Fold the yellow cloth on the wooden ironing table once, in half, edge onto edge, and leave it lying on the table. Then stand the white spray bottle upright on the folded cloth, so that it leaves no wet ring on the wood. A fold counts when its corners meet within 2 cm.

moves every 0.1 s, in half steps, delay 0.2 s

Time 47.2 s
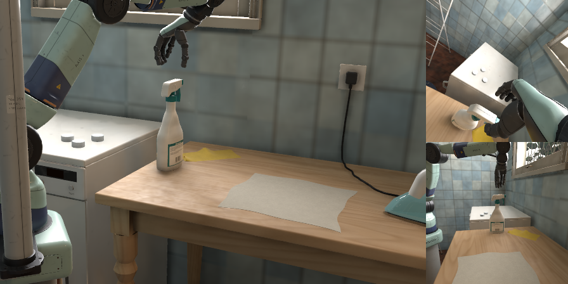C515 R473544628500600500410500544064t515507625i521587625m504587625r488588622l472590609e439501547

R500506500
R500520498500498500500
R499538496
R499558494
R499570494500498500500
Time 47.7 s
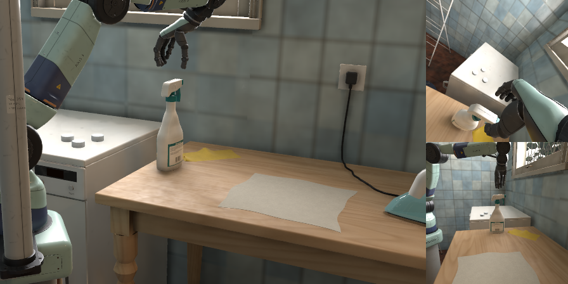C515 R473545628500600500410500544064t515507625i521587625m504587625r488588622l472590609e439501547

R499574496
R500574498
R500574500
R500568500
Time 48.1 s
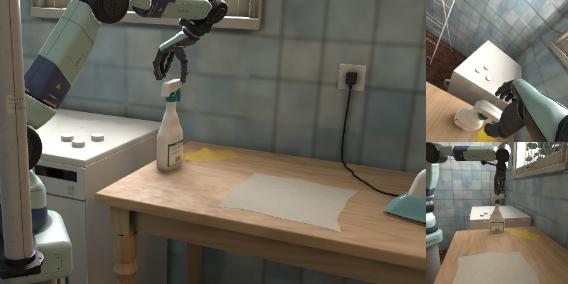C515 R473556627500600500410500543064t515507625i521587625m504587625r488588622l472590609e439501546

R500556500
R500540500
hold
hold
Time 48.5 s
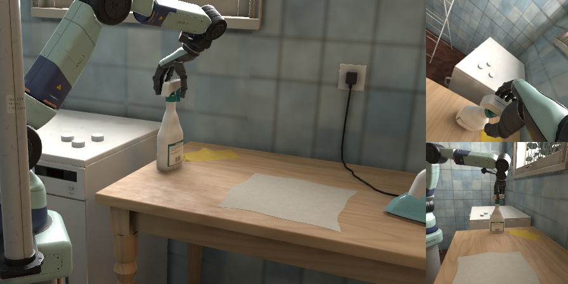C515 R473567627500600500410500543064t515507625i521587625m504587625r488588622l472590609e441501546

hold
Rt500511500i500489500m500488500r500489500l500489500
Ri500488500
Rt500511500i500489500m500488500r500488500l500491499
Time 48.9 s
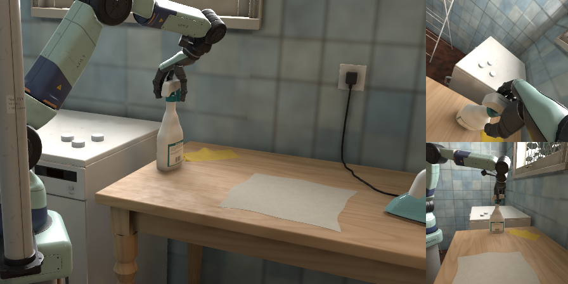C515 R473569627500600500410500543064t515508625i521586626m504586625r488587622l472589609e441501546

Rt500510500i500488500m500488500r500488500l500490499
Rt500509500i500487500m500488500r500487500l500488500
Rt500510500i500488500m500489500r500489500l500488500
Rt500498500i500498500m500495500l500495500
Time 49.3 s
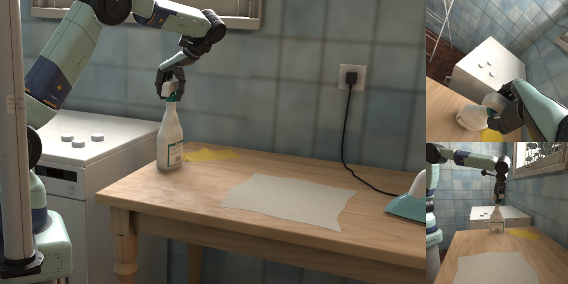C515 R473568627500600500410500543032t515522625i521569626m504569625r488570622l472573609e441501546

Rt500508498i500495498m500499499r500495500l500495500
Rt501521494i499490496m500497498
Rt502532489i499484495m500494497
Rt503533488i499482494m500492496
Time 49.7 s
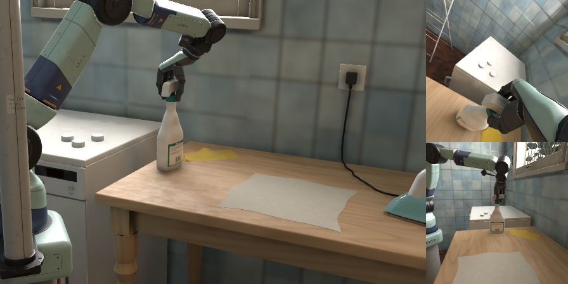C515 R473568627500600500410500543027t515523625i521566626m504565626r488561622l472563609e441501546

Rt503532488i499480493m501490496r500499500l500499500
Ri499479493m501489496
hold
Rt503530489
hold
Rt502528490i499481493m500490496
Rt502527491i499481494
R500498500i499482494
R500484500t502526491
R500466500m501491497
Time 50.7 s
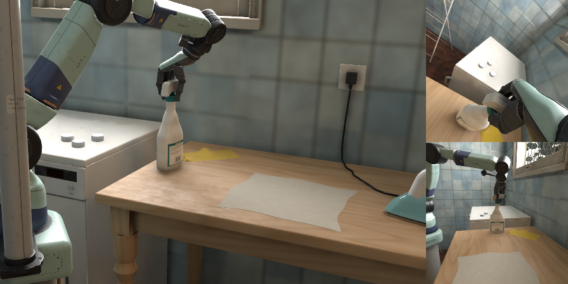C515 R473569627500600500410500543025t515526624i521566626m503565625r488559622l472561609e441502546

R503442504
R508426511
R518428523500512500500
R529446536500526500500t502525492
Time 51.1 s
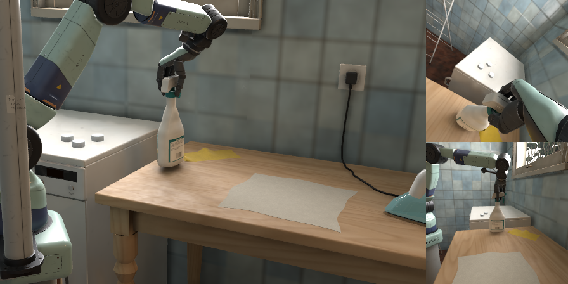C515 R473564628500600500410500543025t515526624i521566626m503565626r488559622l472561609e441501546

R543468549500538500500
R554484564500546498500i500483495
R559490571500548498500
R562492574502550498500
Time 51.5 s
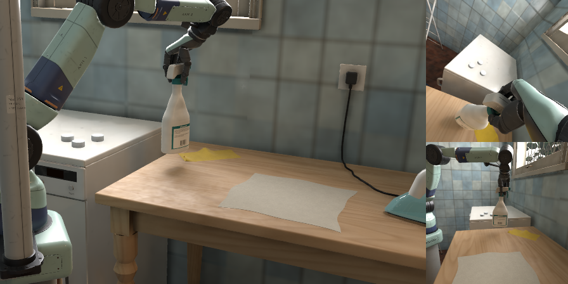C515 R478556633499600500416500555025t515526624i521566626m503565626r488559622l472561609e442503548

R564492574502552500500t502524492
R562492576502552500500
R564492576502552500500
R562492576500550498500t502523493
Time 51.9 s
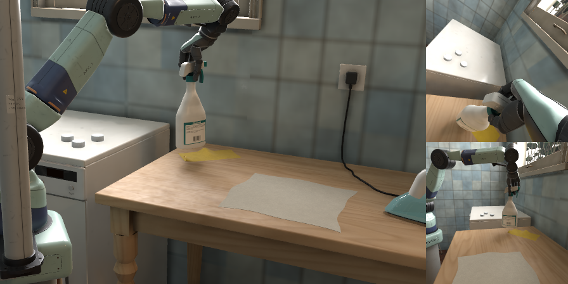C515 R488555645500600500435500576025t515526624i522566626m503565626r488559622l472561609e446508555

R562494572500550498500
R557496567500546498500i498484495
R546510553502538500500
R533524539502526500500t502523493
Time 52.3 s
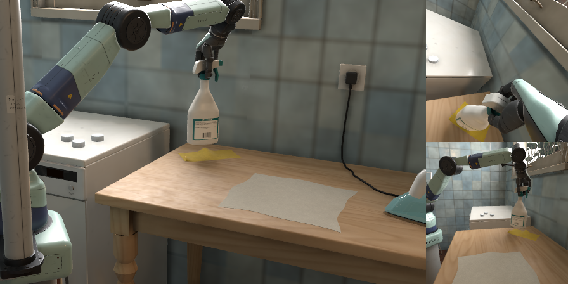C515 R498555657499600499459501591025t515525624i522566626m503565626r488559622l472561609e449517564

R518536521
R508536509
R502526502500502498500
R500512500
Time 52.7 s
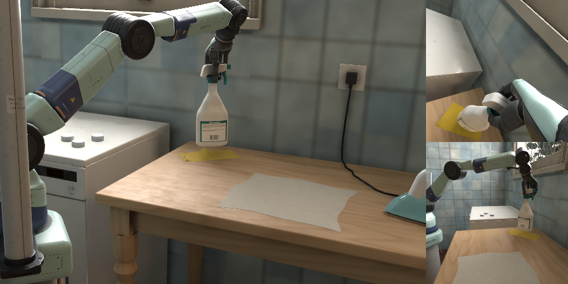C515 R504559664499600500472500596025t515525624i521566626m503565626r488559622l472561609e451523569

hold
hold
hold
hold
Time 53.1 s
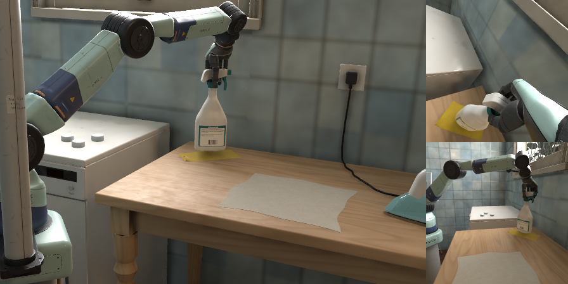C515 R504563664500600500473500596025t515525624i521566626m503565626r488559622l472561609e451522569

R500496500
R500502500
R500506500
R500510498
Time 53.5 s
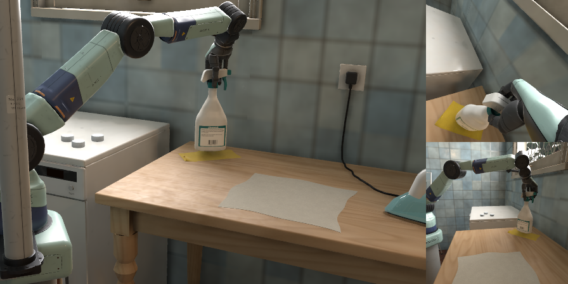C515 R504563664500600500473500596025t515525624i521566626m503565626r488559622l472561609e451522568

R500510498
R500510498
R498510500
R500510500
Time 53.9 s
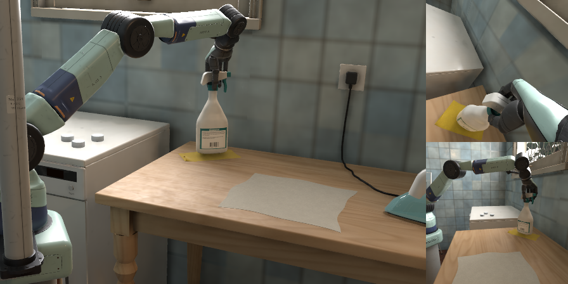C515 R504565664500600500473500596025t515525624i521566626m503565626r488559622l472561609e451521568

R498510500
R500510500
R500510500
R500510500
